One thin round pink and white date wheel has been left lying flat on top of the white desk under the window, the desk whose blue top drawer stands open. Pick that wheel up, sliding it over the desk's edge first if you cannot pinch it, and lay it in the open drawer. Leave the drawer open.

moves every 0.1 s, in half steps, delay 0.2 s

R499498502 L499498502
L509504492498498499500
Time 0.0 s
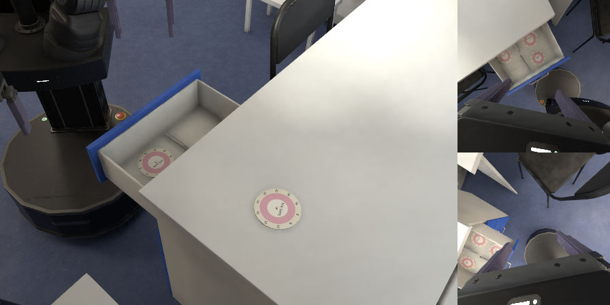C551 R385667397500600500400500491110e327583457 L457647457500600500400500491110e411573528

L525510476497494497500
L542518459494490498500
L554526444491488495500
L565530434489486494500
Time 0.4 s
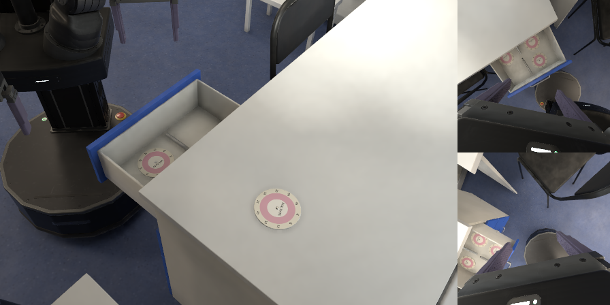C551 R385667397500600500400500491110e327583457 L461648453501600499401501488110e413573526

L571532429487484494500
L573532428487482494500
L571532426488482493500
L572532425488484493500
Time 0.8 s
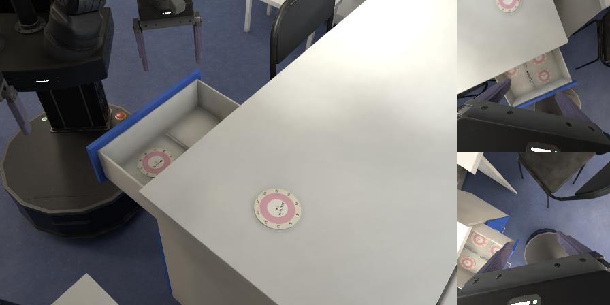C551 R385667397500600500400500491110e327583457 L476656439504600492403502477110e424572515

L574532426486484491500
L573532428485482493500
L573530428487482494500
L573530428488484493500
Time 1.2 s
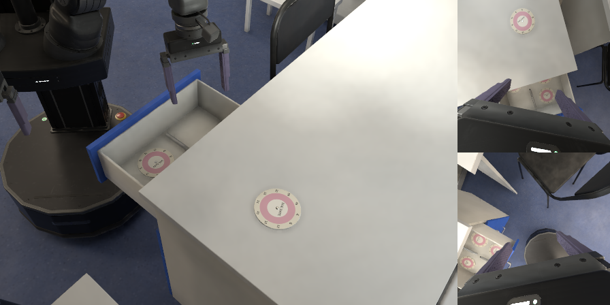C551 R385667397500600500400500491110e327583457 L492663422510598485407504464110e437575502

L574530426486484491500
L572530425486484491500
L573532428488484493500
L573534428488482493500
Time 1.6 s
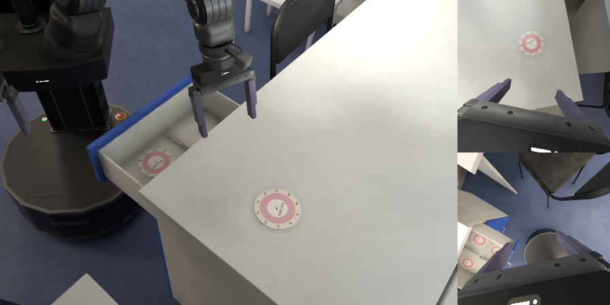C551 R385667397500600500400500491110e327583457 L508671406516596478412504453110e449583490

L573536428486482491500
L570538428485484493500
L569542429485484493500
L568546434488484493500
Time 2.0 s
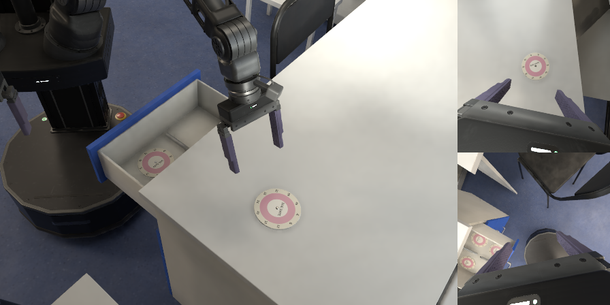C551 R385667397500600500400500491110e327583457 L524680390523593473419503441110e458595476

L562546437488484493500
L552538447489486494500
L539528459492490494500
L523516475494494495500
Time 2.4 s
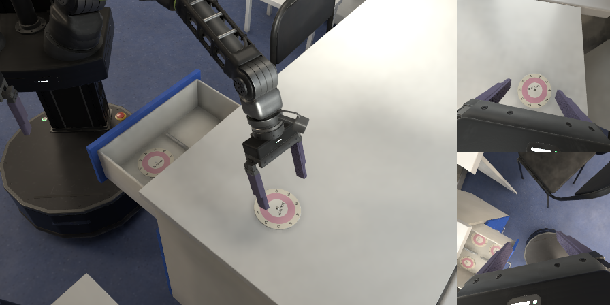C551 R385667397500600500400500491110e327583457 L539690376530590469427500432110e464614463

L512506489495496496500
hold
hold
hold
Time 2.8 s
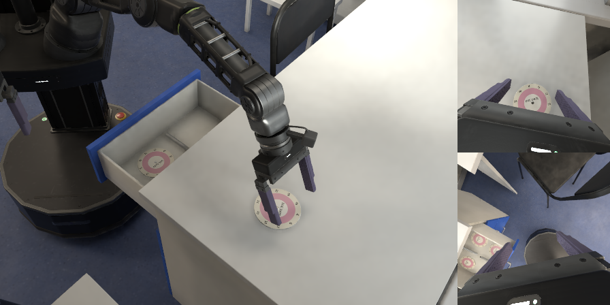C551 R385667397500600500400500491110e327583457 L543694371533588467430500429110e465626457

hold
hold
L496494502
hold
hold
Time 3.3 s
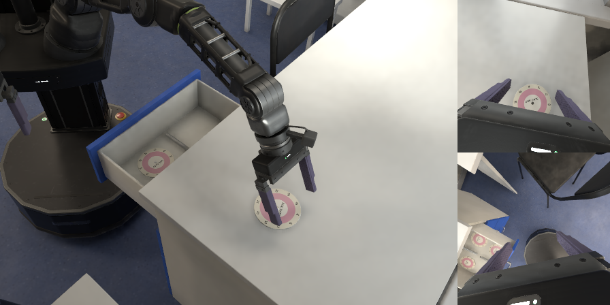C551 R385667397500600500400500491110e327583457 L544694371533588467430500429110e465625457

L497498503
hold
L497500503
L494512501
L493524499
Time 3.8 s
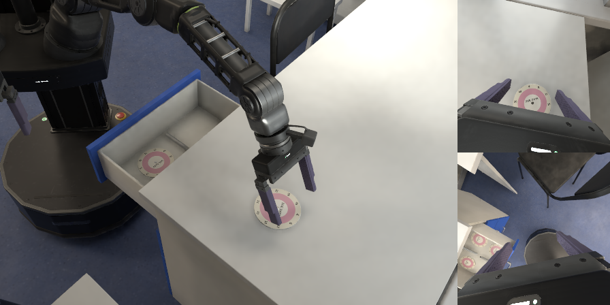C551 R385667397500600500400500491110e327583457 L543694371533588467430500429110e465625457

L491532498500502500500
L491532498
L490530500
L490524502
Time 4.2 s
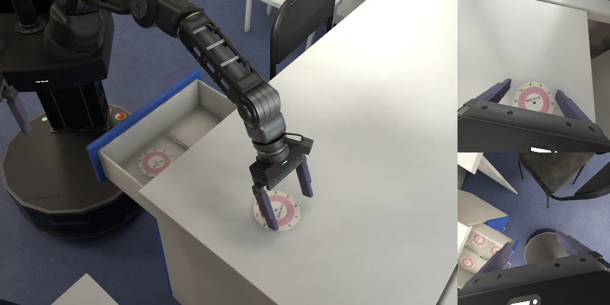C551 R385667397500600500400500491110e327583457 L542700370533588467429500429110e465626457

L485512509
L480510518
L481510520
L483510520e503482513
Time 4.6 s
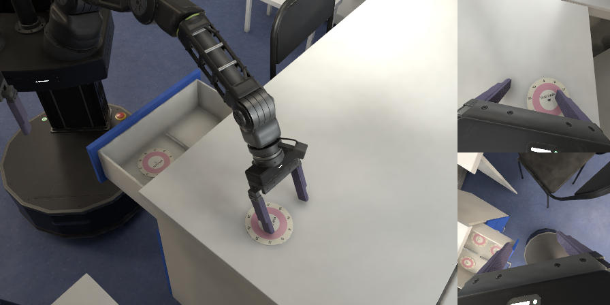C551 R385667397500600500400500491110e327583457 L540703371533588465429499429110e465624458

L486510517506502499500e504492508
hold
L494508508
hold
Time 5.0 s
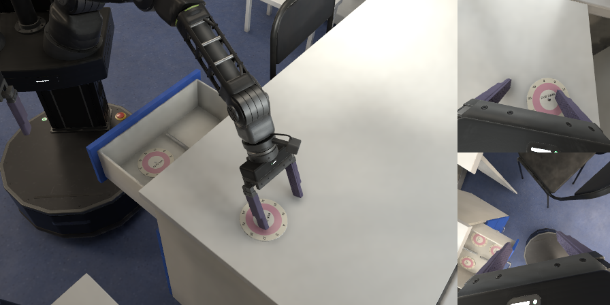C551 R385667397500600500400500491110e327583457 L538703373533588465429499429110e465619461

hold
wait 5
L491492498
L489478485504504498500
L482476459501508498500
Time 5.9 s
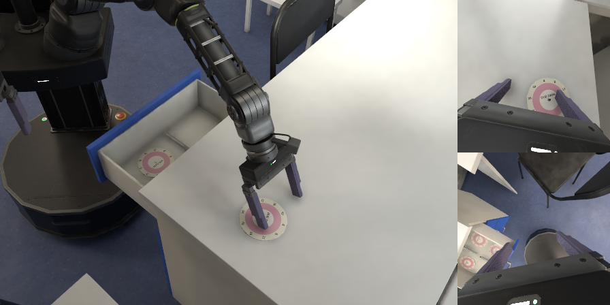C551 R385667397500600500400500491110e327583457 L537703373533588466429499429110e465619461

L475490446501510498500
L479510457
L487522479500504500500
L487518500
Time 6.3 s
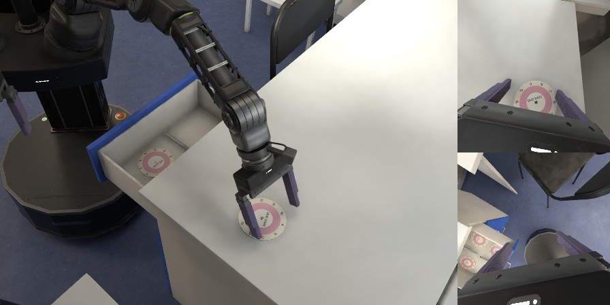C551 R385667397500600500400500491110e327583457 L533701364531588465425500433110e463623456

L484506516
L479504522
L478504523
L482506519
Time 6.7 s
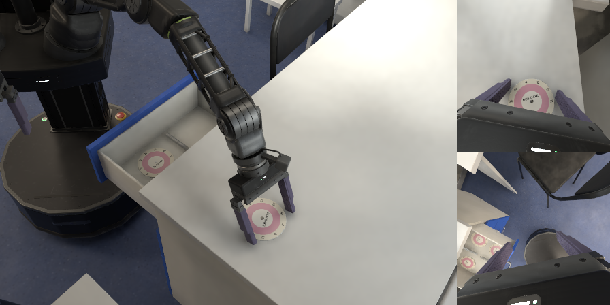C551 R385667397500600500400500491110e327583457 L531703364532588464425500434110e463623456

L489506514
hold
hold
hold
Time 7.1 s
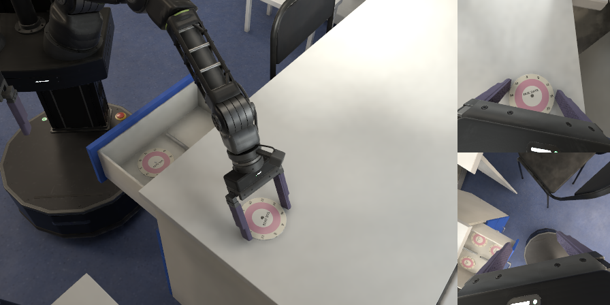C551 R385667397500600500400500491110e327583457 L529703366532588464425500434110e462618458

L494506508503500503485
hold
hold
hold
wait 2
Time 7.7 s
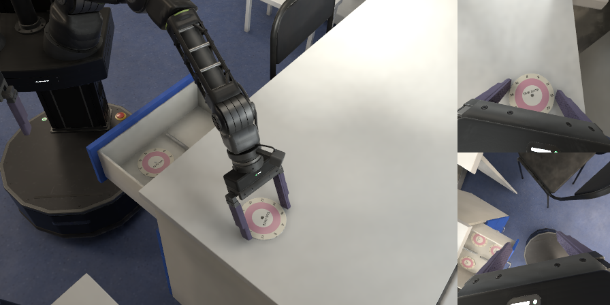C551 R385667397500600500400500491110e327583457 L529703366531588464425500434108e462618458

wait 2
L493486512
L488470524505498504500
L482464550509496508500
L469472575513494513500
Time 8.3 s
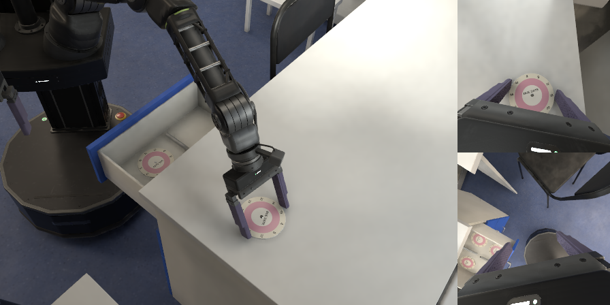C551 R385667397500600500400500491110e327583457 L528703367531588465425500434107e462617459

L461480598514492517500
L456484606517492517500
L457486609519492518500
L457488609518492520500
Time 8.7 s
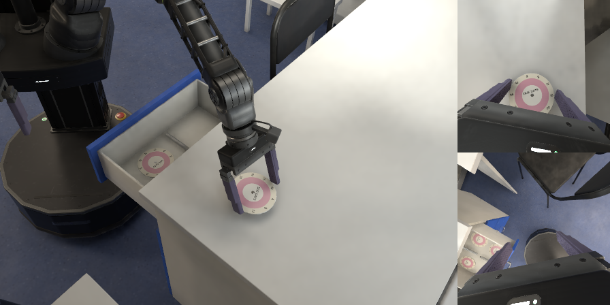C551 R385667397500600500400500491110e327583457 L523697382525593473428499431107e461605467

L457488609518492520500
L455488611519494518500
L456488606517494517500
L460488599516492516500
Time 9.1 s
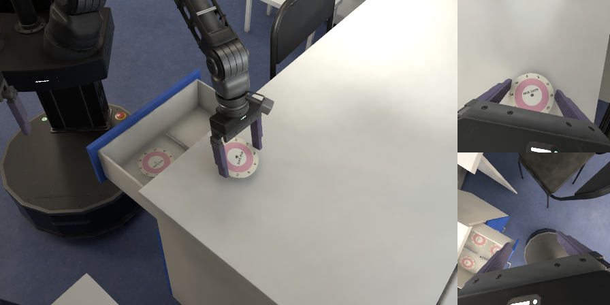C551 R385667397500600500400500491110e327583457 L514695405513598486432499427107e458594478

L467490581514494514500
L475492562511496512500
L485496537
hold
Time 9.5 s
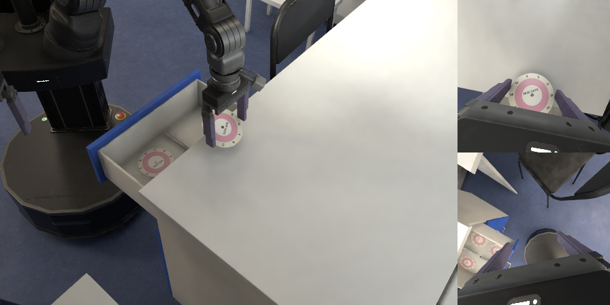C551 R385667397500600500400500491110e327583457 L505693426503600497435500424107e454588486

L497498503
hold
L496498505
L489498522
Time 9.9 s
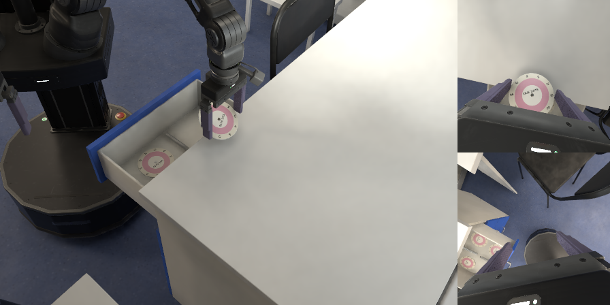C551 R385667397500600500400500491110e327583457 L504692430500600500436500423107e453587488

L482498544
L472496568
L466498586
L462502593
